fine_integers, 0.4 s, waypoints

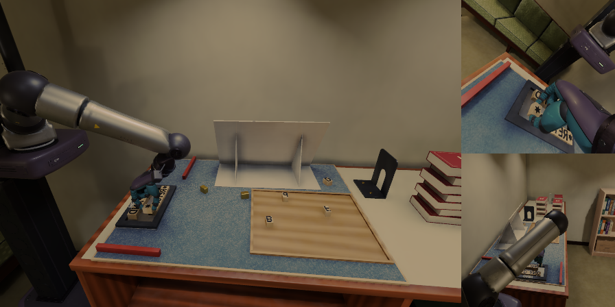R 502 -120 66, 0 0 -100, -100 -3 0, 14, tips 15 26 124, 15 66 125, 7 45 62, -10 43 56, -22 42 51. Base. Camera 825 -684 544, -9 89 -44, 100 10 -1
50191,-12042,6635,-22505,21900,81,1421,1546,2619,12400,1481,6608,12527,692,4472,6249,-980,4286,5603,-2175,4158,5058,0,0,0

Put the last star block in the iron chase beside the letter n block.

50157,-12291,6104,-22501,21905,77,39,1599,3814,12103,1702,5438,12221,692,4474,6240,-996,4276,5596,-2104,4081,5118,1,-10,0
